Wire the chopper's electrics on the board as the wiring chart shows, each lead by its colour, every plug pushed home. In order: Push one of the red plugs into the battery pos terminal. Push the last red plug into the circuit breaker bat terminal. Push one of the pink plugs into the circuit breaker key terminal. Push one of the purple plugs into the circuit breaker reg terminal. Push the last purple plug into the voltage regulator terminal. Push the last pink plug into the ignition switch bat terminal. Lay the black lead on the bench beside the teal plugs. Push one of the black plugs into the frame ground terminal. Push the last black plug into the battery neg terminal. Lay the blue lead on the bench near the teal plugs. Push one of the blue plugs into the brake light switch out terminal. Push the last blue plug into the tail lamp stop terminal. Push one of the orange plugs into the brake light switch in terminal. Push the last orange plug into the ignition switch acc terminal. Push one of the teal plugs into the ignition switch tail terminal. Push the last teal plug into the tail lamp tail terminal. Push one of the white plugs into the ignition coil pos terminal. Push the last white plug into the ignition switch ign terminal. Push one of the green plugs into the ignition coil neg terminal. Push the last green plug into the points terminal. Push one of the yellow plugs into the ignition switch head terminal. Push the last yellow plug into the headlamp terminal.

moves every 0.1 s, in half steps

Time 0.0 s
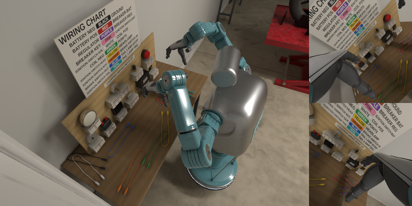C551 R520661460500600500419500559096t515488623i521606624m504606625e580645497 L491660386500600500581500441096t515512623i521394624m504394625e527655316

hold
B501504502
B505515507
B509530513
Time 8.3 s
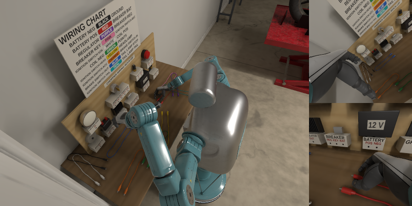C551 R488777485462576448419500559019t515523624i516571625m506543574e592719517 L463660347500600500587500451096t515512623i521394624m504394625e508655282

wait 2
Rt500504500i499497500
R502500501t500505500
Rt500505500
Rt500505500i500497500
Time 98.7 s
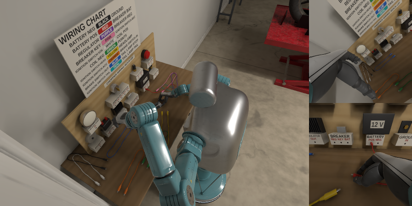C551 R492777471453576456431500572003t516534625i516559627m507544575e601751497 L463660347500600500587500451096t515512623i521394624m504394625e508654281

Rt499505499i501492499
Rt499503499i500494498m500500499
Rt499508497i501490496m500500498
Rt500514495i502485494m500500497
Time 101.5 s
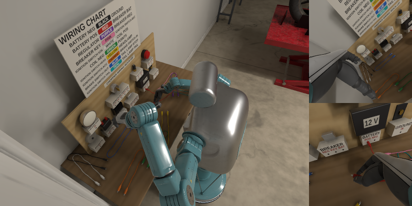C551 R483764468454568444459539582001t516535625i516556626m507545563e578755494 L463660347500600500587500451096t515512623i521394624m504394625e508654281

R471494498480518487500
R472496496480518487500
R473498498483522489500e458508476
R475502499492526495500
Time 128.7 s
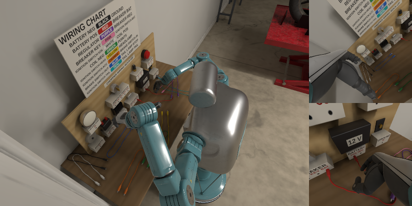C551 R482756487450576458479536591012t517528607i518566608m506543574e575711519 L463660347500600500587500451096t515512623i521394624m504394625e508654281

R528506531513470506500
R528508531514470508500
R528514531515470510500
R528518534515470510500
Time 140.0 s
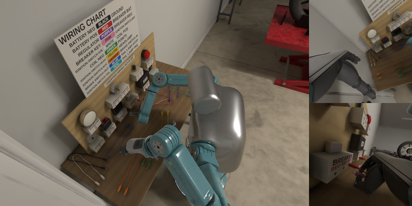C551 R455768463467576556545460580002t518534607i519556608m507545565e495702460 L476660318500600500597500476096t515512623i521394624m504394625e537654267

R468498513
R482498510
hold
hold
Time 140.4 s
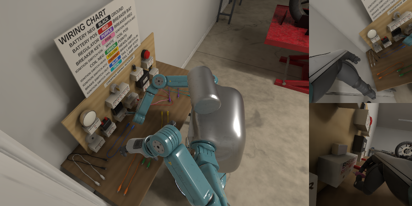C551 R451768465468575558546459579002t518534607i519556608m507545565e495702458 L476660318500600500597500476096t515512623i521394624m504394625e537654267

hold
hold
hold
hold
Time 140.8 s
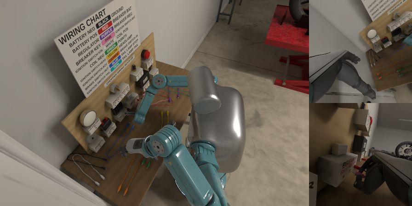C551 R451768465467575558546459579002t518534607i519556608m507545565e495702458 L476660318500600500597500476096t515512623i521394624m504394625e537654267

hold
hold
hold
hold
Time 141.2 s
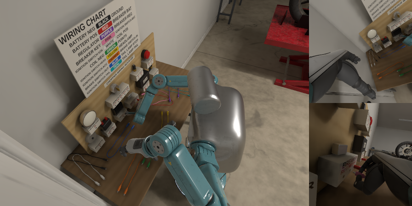C551 R451768465467575557546459579002t518534607i519556608m507545565e495702458 L476660318500600500597500476096t515512623i521394624m504394625e537654267

hold
hold
hold
hold
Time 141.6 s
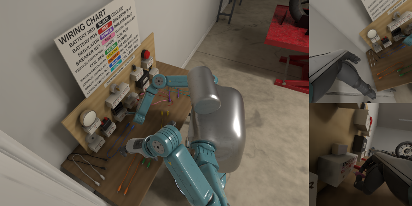C551 R451768465467575557546459579002t518534607i519556608m507545565e495702458 L476660318500600500597500476096t515512623i521394624m504394625e537654267

hold
hold
hold
hold
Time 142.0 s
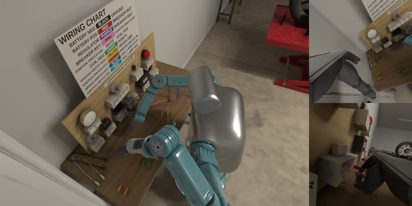C551 R451768465467575557546459579002t518534607i519556609m507545565e495702458 L476660318500600500597500476096t515512623i521394624m504394625e537654267

hold
hold
hold
hold
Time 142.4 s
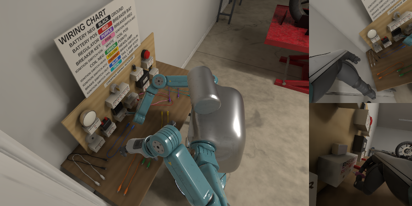C551 R451768465467575557546459579002t518534607i519556609m507545565e495702458 L476660318500600500597500476096t515512623i521394624m504394625e537654267

hold
hold
hold
hold
hold
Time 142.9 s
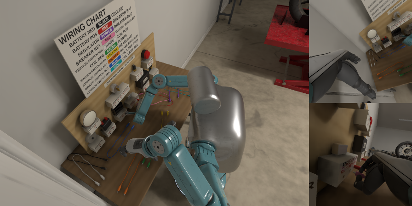C551 R451768465467575557546459579002t518534607i519556609m507545565e495702458 L476660318500600500597500476096t515512623i521394624m504394625e537654267

R496500502499502497500
R495498504497504493500
R495498504495504492500
R493496503495504492500
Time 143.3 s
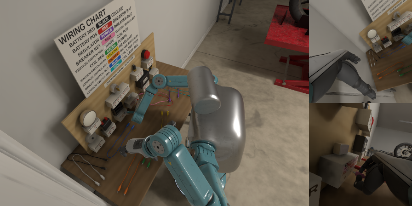C551 R450768466472578557546459579002t518534607i519556609m507545565e495702458 L476660318500600500597500476096t515512623i521394624m504394625e537654267

R493496503495506492500
R493496503495506492500
R495498504
R493500503
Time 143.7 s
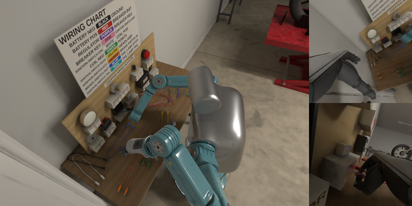C551 R449767466477580555547459578002t518534607i519556609m507545565e495702457 L476660318500600500597500476096t515512623i521394624m504394625e537654267

R492500505
R492500505
Rt502504498i501495497
hold
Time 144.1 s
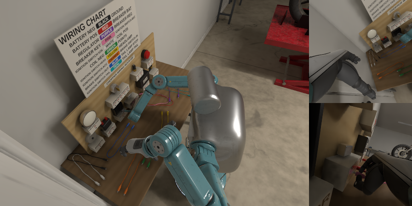C551 R448767467477580555547459578002t518534607i519556608m507545565e495703457 L476660318500600500597500476096t515512623i521394624m504394625e537654267

hold
R494500501t501505498i501494497m500500499
R491500504t501508496i501492495
R491500504t501511494i502489493
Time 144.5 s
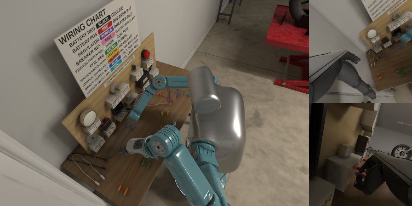C551 R447767467477580555547459578001t517534607i519556608m507545564e495703456 L476660318500600500597500476096t515512623i521394624m504394625e537654267

R491500504t502513494i503487492
R490498505t502513493m500500499
Ri503486491
R492498505
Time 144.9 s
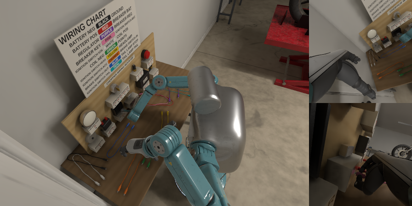C551 R447767467477580555547459578001t517534606i518556609m507545563e495703456 L476660318500600500597500476096t515512623i521394624m504394625e537654267

R492498505t503513494
hold
hold
R491498504t504516492i504484489
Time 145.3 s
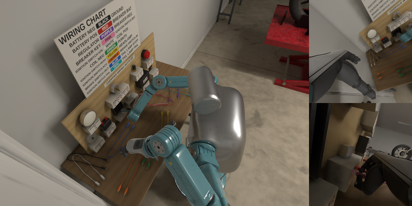C551 R447767467477580555547459578001t516534606i519556609m507545563e495703456 L476660318500600500597500476096t515512623i521394624m504394625e537654267

R490498505t504516491i504483488
R487498506t504517491
R487498506
hold
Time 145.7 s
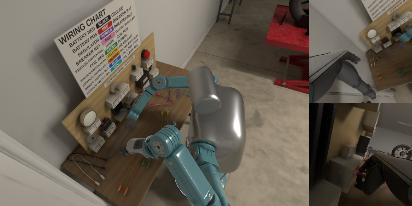C551 R446767468478580555547459578001t516534606i518556609m507545563e495703456 L476660318500600500597500476096t515512623i521394624m504394625e536654267

hold
hold
R496496502t504514492i503485489
R500496500t504512494i503486491
R504496498t504511494i503487491e502502508
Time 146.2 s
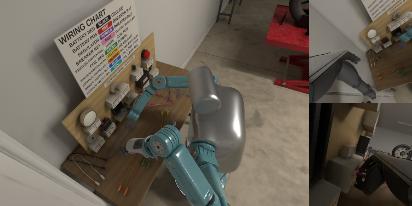C551 R446767468477580555547459578001t517534606i519556609m507545563e495703456 L476660318500600500597500476096t515512623i521394624m504394625e536654267

R507496497t503511495i502488492
R507498497t503510495
Ri502490493
hold
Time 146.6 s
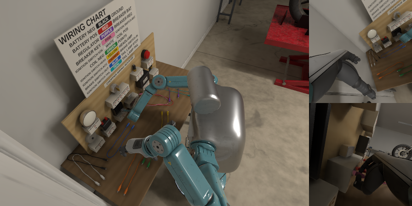C551 R446767468477580555547459578001t519534607i519555609m507545563e495704457 L476660319500600500597500476096t515512623i521394624m504394625e536654267

Rt501510495
R500500500
hold
hold
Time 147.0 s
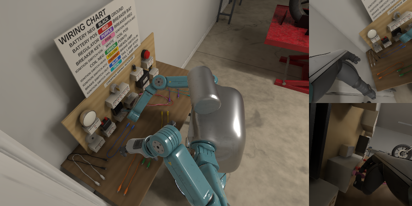C551 R447767468477580555547459578001t519534607i519555608m507545563e495704457 L476660318500600500597500476096t515512623i521394624m504394625e537654267

hold
Rt501508496i502492495
Rt500503499i501496498
Rt500499500i499500500
Ri499501500
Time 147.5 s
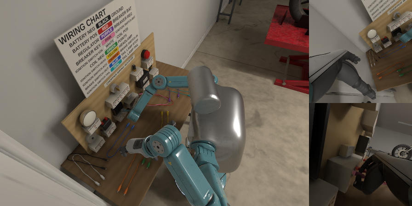C551 R447767468477580555547459578002t519533607i519555609m507545563e495704457 L476660318500600500597500476096t515512623i521394624m504394625e537654267

Rt500498500i499502500
Rt500497500i500503499
Rt500495501i499505499m500500501
Rt499494499i499509499m500499505
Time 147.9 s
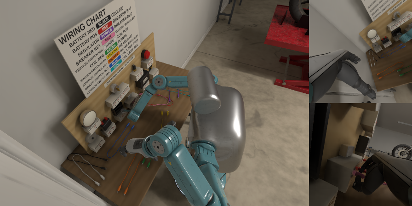C551 R447767468477580555547459578008t519529607i518559608m507545563e495704457 L476660318500600500597500476096t515512623i521394624m504394625e537654267

Rt499498499i499507500m500500506
Rm500500506
R501498498m500500506
R505490492m500499505
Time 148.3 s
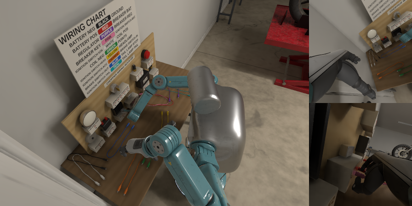C551 R447767468477580555547459578013t518527606i517566608m507544571e495704457 L476660318500600500597500476096t515512623i521394624m504394625e537654267

R511478483
R518472476500496500500
R521470473497492501500e500462507
R521478485492484502500
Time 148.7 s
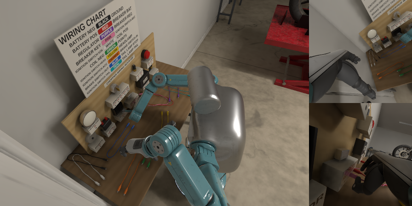C551 R450762463475580554545460580012t518527606i517566608m507543574e495698458 L476660318500600500597500476096t515512623i521394624m504394625e537654267

R518492502489476503500
R519500514487472502500
R521500520487470502500
R524500526486470503500
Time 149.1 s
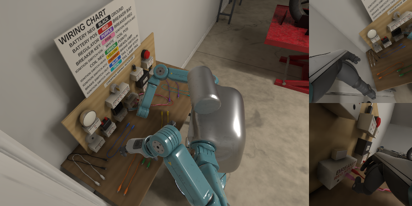C551 R454761464464584541528468591012t518527606i517566608m507543574e498690469 L476660318500600500597500476096t515512623i521394624m504394625e536654267

R525500532486470503500
R530500535486470503500
R533500537487470502500
R536498541487468502500
